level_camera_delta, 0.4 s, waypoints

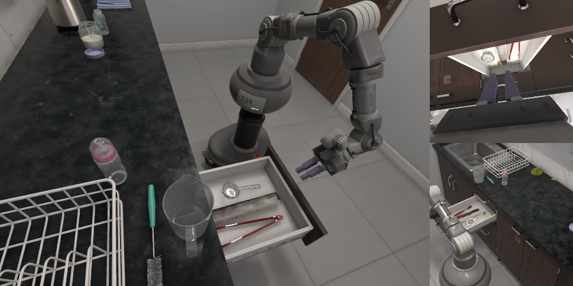R 348 573 375, -75 61 -24, 30 0 -95, 19. Camera 759, 6 76 65, 100 -8 0

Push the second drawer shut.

R549548519495500519492
